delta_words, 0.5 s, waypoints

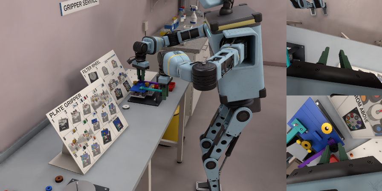R -25 721 1719, 0 100 0, -73 0 69, 25. L 106 655 1320, 0 100 0, -33 0 -94, 33. Base. Camera 828, -1 44 90, 100 1 0

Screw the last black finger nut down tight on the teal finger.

R cw 61 close 8 L left 1 tipaway 0 B500500500
